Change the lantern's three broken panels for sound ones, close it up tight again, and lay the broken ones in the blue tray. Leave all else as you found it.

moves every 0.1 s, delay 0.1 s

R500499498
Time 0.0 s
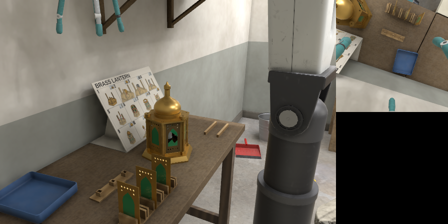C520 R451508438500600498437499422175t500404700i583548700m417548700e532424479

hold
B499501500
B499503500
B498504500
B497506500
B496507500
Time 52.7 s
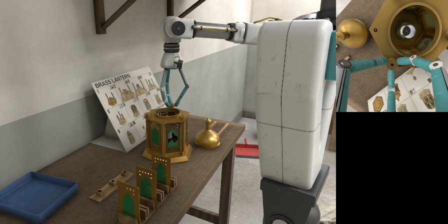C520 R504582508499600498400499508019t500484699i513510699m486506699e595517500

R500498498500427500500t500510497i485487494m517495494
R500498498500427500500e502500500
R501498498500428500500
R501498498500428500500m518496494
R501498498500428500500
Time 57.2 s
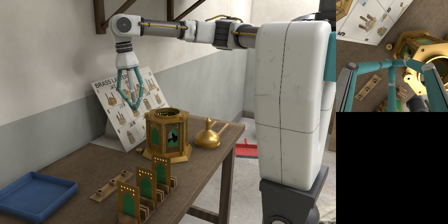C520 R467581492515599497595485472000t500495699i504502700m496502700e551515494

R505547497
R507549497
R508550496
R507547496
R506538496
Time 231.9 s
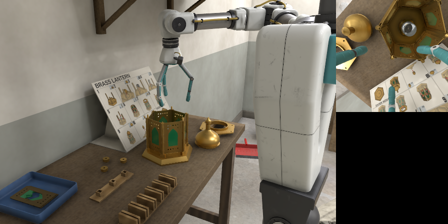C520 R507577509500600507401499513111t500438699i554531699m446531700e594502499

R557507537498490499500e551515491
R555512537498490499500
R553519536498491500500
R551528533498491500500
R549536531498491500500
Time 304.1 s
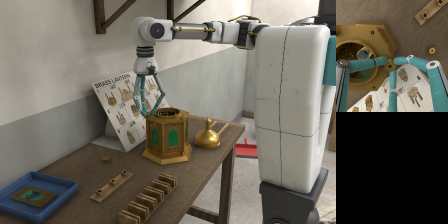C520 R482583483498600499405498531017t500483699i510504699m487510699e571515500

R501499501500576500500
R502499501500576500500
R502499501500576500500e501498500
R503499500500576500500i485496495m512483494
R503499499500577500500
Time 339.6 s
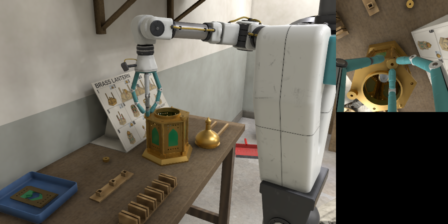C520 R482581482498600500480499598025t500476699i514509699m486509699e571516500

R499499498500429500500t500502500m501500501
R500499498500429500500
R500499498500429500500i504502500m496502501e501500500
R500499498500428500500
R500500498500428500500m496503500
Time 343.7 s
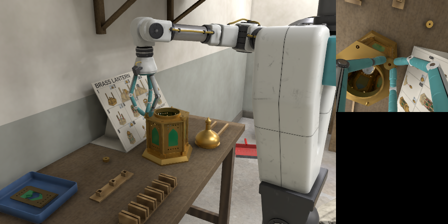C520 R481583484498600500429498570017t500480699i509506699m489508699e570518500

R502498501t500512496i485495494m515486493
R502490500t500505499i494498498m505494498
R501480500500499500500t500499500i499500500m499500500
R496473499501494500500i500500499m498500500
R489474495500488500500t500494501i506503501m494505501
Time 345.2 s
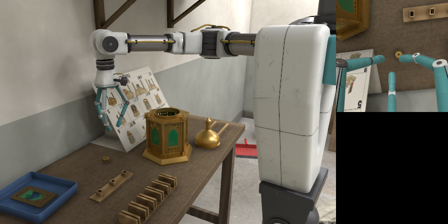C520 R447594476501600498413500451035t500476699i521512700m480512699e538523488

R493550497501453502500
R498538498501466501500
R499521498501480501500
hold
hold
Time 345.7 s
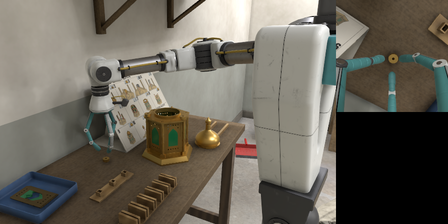C520 R442614475501600498460499408035t500476699i521512700m480512699e534532484

R501500499
R500499499500500500500
R500499499
hold
R500501498
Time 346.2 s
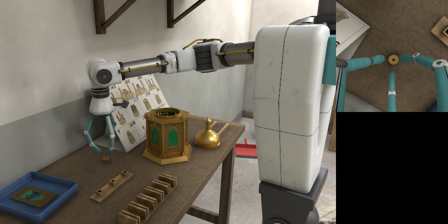C520 R442615475501600498462499407035t500476699i521512700m480512699e534533484

R500506497
R500512496
R499517496
R499518496
R500516497
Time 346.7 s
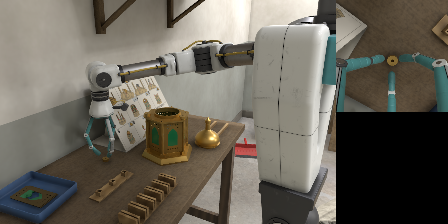C520 R442618474501600498462499407035t500476699i521512700m480512699e533534483

R500511498e499504498
R501505499
hold
hold
R500499499
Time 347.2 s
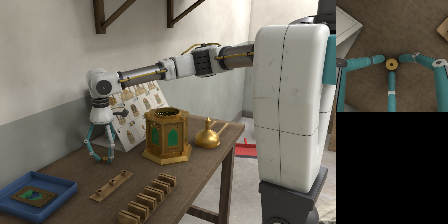C520 R442623474501600498462499407035t500476699i521512700m480512699e533536483

hold
Rt500502500i498499500m502499500
Rt500505500i495498500m504498500
hold
Rt500504500i495497500m504498500
Rt500504500i495497500m504498500
Rt500504500i495497500m504498500
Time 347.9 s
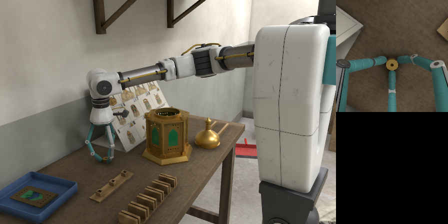C520 R441623474501600498462499407025t500481699i516509700m484510699e533536483

Rt500499500i499499500m504497500
Rt500503499i494497498m504497499
Rt500508497i489494495m509494496
Rm509496496
Ri490494496
Rm510496497
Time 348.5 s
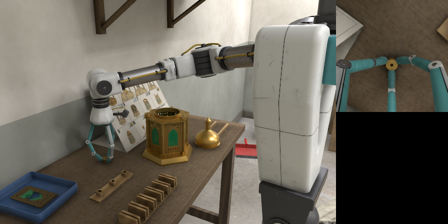C520 R441623474501600498462499407019t500483699i513508699m485508699e533536483

hold
R500495498500498500500
R501486498500494500500
R500472499500488500500
R500457499500481500500
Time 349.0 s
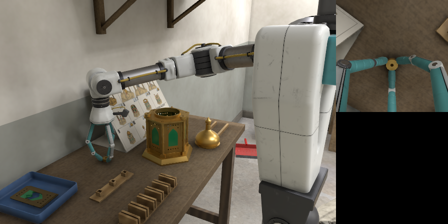C520 R441622474501600498464499407019t500483699i513508699m486508699e533536483

R502445500500474500500
R507437502500469500500e506468509
R515436507500466500500e515465513
R524438512500464500500
R534445518500464499500
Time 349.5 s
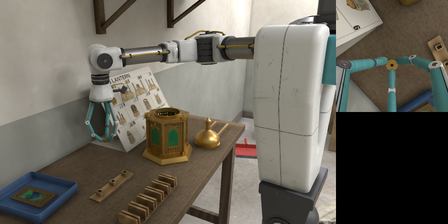C520 R443601475501600499501499400019t500483699i513508699m486508699e536525486

R543453523500465499500
R549461526500466499500
R553466529500467499500
R557472530500467499500
R558477531500467499500e555491515
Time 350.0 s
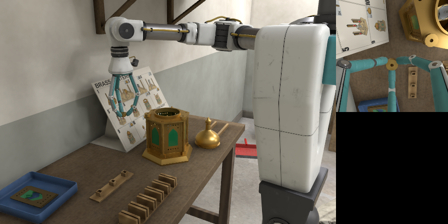C520 R460581484501600500550499413019t500483699i513508699m486508699e553515495

R559482531500467499500e559494513
R559485531500468499500e560496510
R559489531500468499500e557499507
R557489530500469499500e555498503
R551494526500470499500e549502501
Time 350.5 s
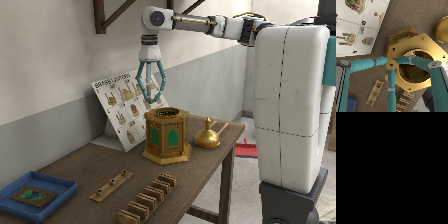C520 R485574498502600501584499446019t500483699i513508699m486508699e578513501

R542504520500472500500i491493496m510496496e542504499
R530515514500475499500e530508499
R516519508500481499500
R507518502500487499500
hold
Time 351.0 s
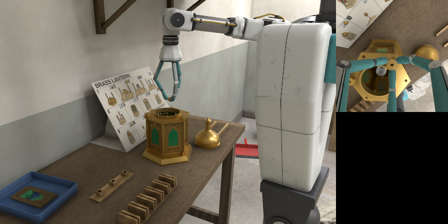C520 R502577506502600501598499482019t500483699i514507699m487509699e594514501

R500504498500497500500
hold
Ri489494496m508495497
hold
R500499499500499500500
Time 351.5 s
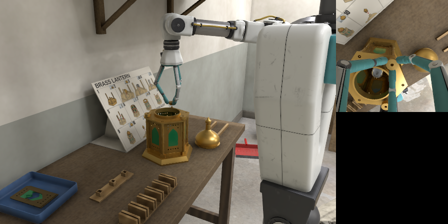C520 R503580506502600501599498488019t500483699i514507699m487509699e594516501

R500500498500496500500
R500502498501492501500
R500503498501493501500
R500503498
R500503498500498500500
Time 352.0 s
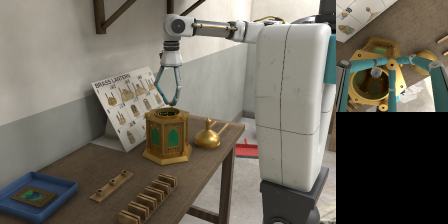C520 R502581506501600502600499495019t500483699i514507699m487508699e595516501

R500503498
R500502498
Ri489495497
Rt500507498i487494496m510496497
Rt500509498i485493495m511495497
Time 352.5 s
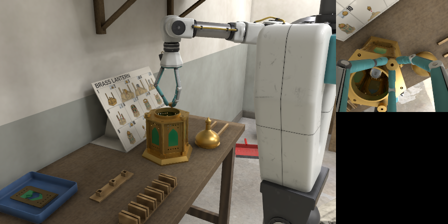C520 R502582506501600502600499497019t500484699i514507699m487508698e595516501

R501499499i484492494m512494496
hold
Rt500509497
Rm512495496
hold
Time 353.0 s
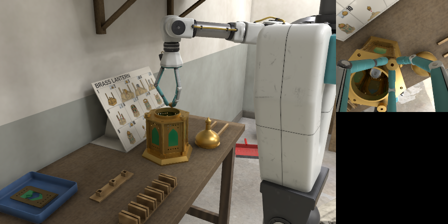C520 R502582506501600501600499497019t500484699i514508699m486507698e595516501

hold
R500498498t500505499i490493497m509497498
R500497498
R500497498500501500500i488492496
R500498498i488493495m509497497
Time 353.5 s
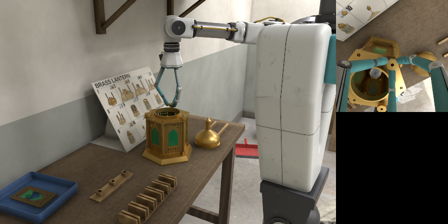C520 R502582506501600501600499496019t500484699i514508700m486508699e595516501

R500500498
R501502498
R501503498
hold
hold
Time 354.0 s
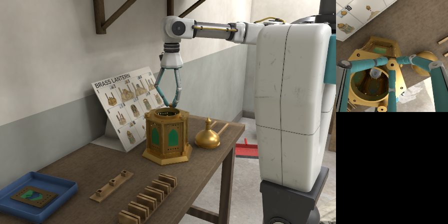C520 R503582506501600501600499496019t500484699i514508699m486508699e595517501

R500500499500524500500t500507498i487493496m510497497
R500500499500549500500t500509497i484491494m513495496
R500500499500568500500t500511496i482491493m515494495
R500500499500575500500e500499500
R501500499500576500500i482492494m514492495
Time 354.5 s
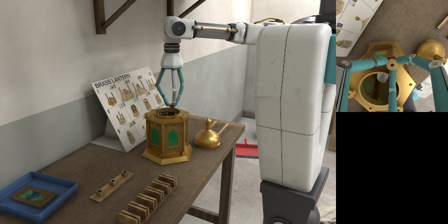C520 R502582506501600501589499455019t500484699i514507699m487509699e595517501

R501499498500576500500i482493494
R501499498500576500500i481495494m513489495
R500500498500577500500e501499500
R500500498500577500500
R500499498500576500500t501510497i481496494m513489494
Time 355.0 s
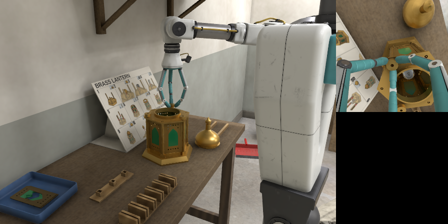C520 R503583508501600499499499400018t500485698i514506699m487510699e595517501

R500499498500576500500
R500499498500576500500e500500500
R500499498500576500500
R500499498500576500500t501510497i481496494m514489494
R500500498500576500500e501499500
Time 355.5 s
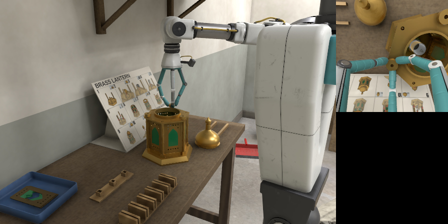C520 R504582508500600498410499457018t500485698i513507699m487509699e595517501

R500500498500576500500
R500499499500577500500
R500499499500577500500
R500499499500577500500e501500500
R500499499500576500500
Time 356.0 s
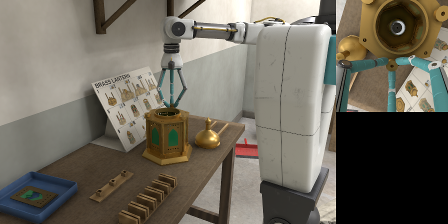C520 R505583507498600500422499562017t500486698i512508699m485509699e595517501

R501499499500576500500
R501500499500576500500e501499500
R501500499500576500500
R501499499500576500500
R501499498500576500500
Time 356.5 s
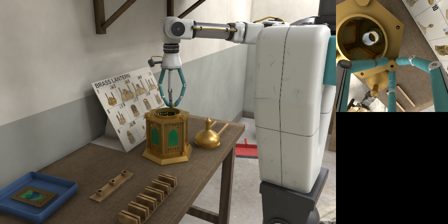C520 R504583506499600501521499598018t500486698i512508699m485509699e595516501

R501499498500572500500e501500500
R501499498500552500500
R501499497500528500500
Rt501508497i482496494m516491494
hold
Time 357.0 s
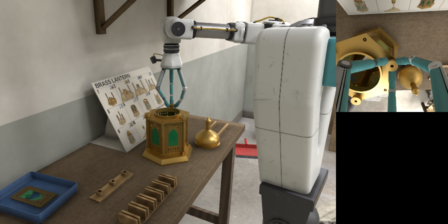C520 R503583506500600502589499546018t500485698i512508699m485509699e595516501

hold
hold
R501499497500497500500t500504499i491498497m508495497
R501498497500492500500t500500501i500500501m500500501
R501497497500471500500t500499500i501500500m499500500
R501496498500449500500t500499500i501501500m499501500
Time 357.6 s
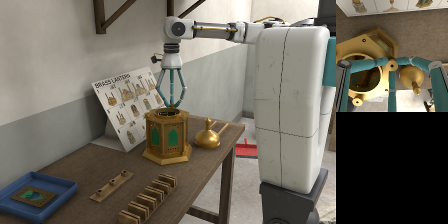C520 R503583506500600502589499546020t500484699i513508699m485509699e595516501

R500496498500433500500t500498499i501501499m498501499
R500496499500427500500e500499500
R500496498500425500500m499501500e500498500
R500497498500424500500t500501500e500500500
R500498498500424500500t500500501i503501500
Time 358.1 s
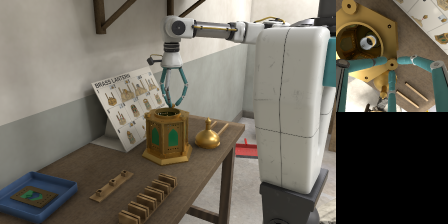C520 R504582506499600501521499598025t500482698i515510699m482510699e595516501

R500499499500424500500t500498501e500501500
R500499499500424500500
R500498499500424500500
R500498499500424500500t500499500m499500500
R500498499500424500500e501501500
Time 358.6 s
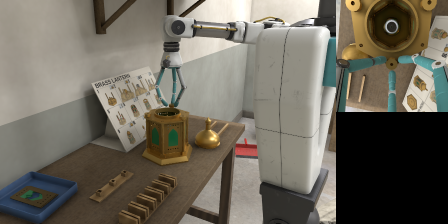C520 R505581507498600499421499562028t500480699i518511699m482511699e595517501

R500499499500424500500
R500498498500424500500
R501499498500424500500e501501500
R500499498500424501500
R500499498500424501500
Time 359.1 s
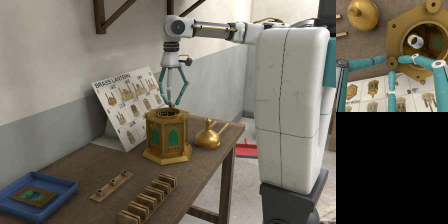C520 R504581508500600498410499457029t500479699i518511699m481511699e594517501

R500498499500425500500e501500500
R501498499501425500500
R500498499501424500500
R501499498500424500500e501501500
R501499498500424500500
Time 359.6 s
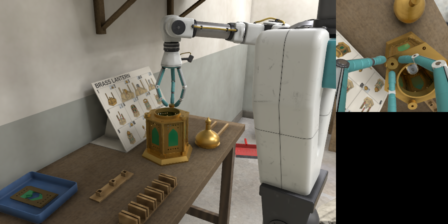C520 R502581508501600499498499400029t500479699i518511699m481511699e595517501

R500500498500424500500
R500501499500424500500e501501500
R500502499500424500500
R500502499500428500500
R500501498500449501500
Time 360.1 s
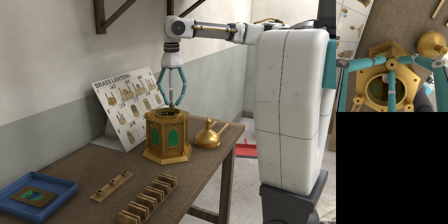C520 R502582507502600501589498454029t500479699i518511699m482510699e595518501

R500500498500473501500
hold
hold
hold
hold
